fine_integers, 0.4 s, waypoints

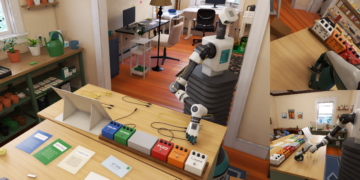R 392 -491 -3, 0 0 -100, 67 -74 0, 10, tips 18 29 107, 18 65 108, 7 43 74, -10 40 66, -22 39 59. Base. Camera 1301 -1359 1051, -79 38 -48, 43 90 0
39185,-49144,-312,29304,11215,-19,1030,1771,2877,10685,1756,6480,10822,655,4335,7430,-982,3981,6622,-2166,3936,5938,0,0,0

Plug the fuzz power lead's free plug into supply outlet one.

39177,-49155,-300,29360,11229,50,1,1773,3428,10595,1939,5402,10784,654,4340,7445,-985,3980,6633,-2158,3936,5946,-110,30,3
